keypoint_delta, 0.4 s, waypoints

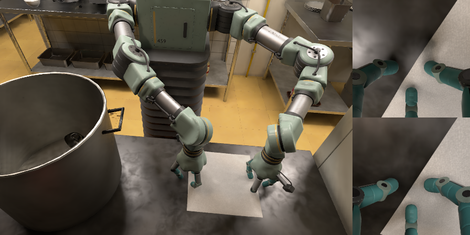R 64 677 403, 0 100 0, 100 0 -8, 40, tips 0 -28 147, 24 14 147, -24 14 147. L 296 678 383, 0 100 0, -57 0 -82, 41, tips 0 28 147, 25 -14 147, -25 -14 147. Camera 693, 2 70 72, 100 -3 0

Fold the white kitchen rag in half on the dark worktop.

R500503501496501500505501500t500500500i500500500m500500500 L500503500503499504498499496t500501501i500500500m500500500
